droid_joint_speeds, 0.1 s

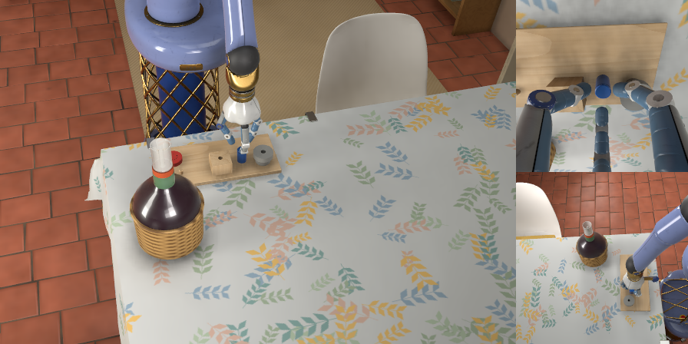R joints -27 43 -6 117 12 21 -54, 431 150 73, 0 0 -100, 42 91 0, 32, tips 0 -24 147, 21 12 146, -21 12 146. Torso joints 586. Camera 1500 37 1084, -69 10 -72, 11 99 3

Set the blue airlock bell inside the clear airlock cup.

[0.01, 0.08, 0.02, -0.03, 0.01, -0.05, 0.00, 0.77, 0.000, 0.000, 0.000, 0.000, 0.000, 0.000, 0.000, 0.000, 0.000, 0.000]
